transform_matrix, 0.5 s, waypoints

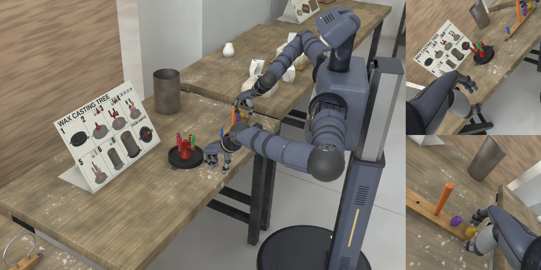R 416 -289 850, 0 0 -100, 95 -32 0, 44, tips 15 17 124, 24 76 126, 6 76 125, -10 40 66, -21 39 59. L 405 301 963, 1 0 -100, -82 57 -1, 30, tips 15 -24 124, 24 -69 126, 6 -70 125, -10 -41 66, -21 -39 60. Base. Camera 160 1525 1887, 20 -82 -54, -97 -24 0
right matrix: 0.317 0.948 -0.002 0.416 0.948 -0.317 0.000 -0.289 0.000 -0.002 -1.000 0.850; gripper: 0.044; thumb: 0.015 0.017 0.124; index: 0.024 0.076 0.126; middle: 0.006 0.076 0.125; ring: -0.010 0.040 0.066; little: -0.021 0.039 0.059
left matrix: -0.569 -0.822 0.006 0.405 -0.822 0.569 -0.001 0.301 -0.003 -0.006 -1.000 0.963; gripper: 0.030; thumb: 0.015 -0.024 0.124; index: 0.024 -0.069 0.126; middle: 0.006 -0.070 0.125; ring: -0.010 -0.041 0.066; little: -0.021 -0.039 0.060
base: 0.000 0.000 0.000

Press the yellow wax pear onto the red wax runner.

right matrix: 0.317 0.948 -0.001 0.415 0.948 -0.317 0.000 -0.290 0.000 -0.001 -1.000 0.848; gripper: 0.034; thumb: 0.015 0.022 0.124; index: 0.024 0.070 0.126; middle: 0.006 0.071 0.125
left matrix: -0.569 -0.822 0.006 0.405 -0.822 0.569 -0.001 0.301 -0.002 -0.006 -1.000 0.963
